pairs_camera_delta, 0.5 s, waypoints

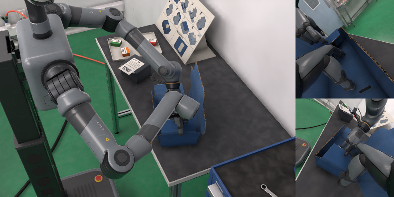R 132 124 1547, 3 79 61, -5 -61 79, 37, tips 17 12 112, 28 87 114, 6 44 75, -13 40 67. L 104 83 1696, 3 73 69, -7 -68 73, 96, tips 17 10 122, 29 -105 124, 6 -108 124, -18 -107 121. Base. Camera 1271, -2 -71 -70

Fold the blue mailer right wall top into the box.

R: position x=+3 y=+15 z=-6 rotation rx=-0.9 ry=-0.1 rz=+0.2 grip=+11 thumb thumb_x=+0 thumb_y=-9 thumb_z=+10 index index_x=+0 index_y=+9 index_z=+11 middle middle_x=+0 middle_y=+0 middle_z=+0 ring ring_x=+0 ring_y=+0 ring_z=-1 | L: position x=-1 y=+5 z=+6 rotation rx=-0.3 ry=-0.2 rz=+0.3 thumb thumb_x=+1 thumb_y=-3 thumb_z=+1 index index_x=+0 index_y=-2 index_z=-1 middle middle_x=+0 middle_y=+2 middle_z=+1 ring ring_x=+1 ring_y=+1 ring_z=-1 | base forward=+0 left=+0 turn_left=+0.0
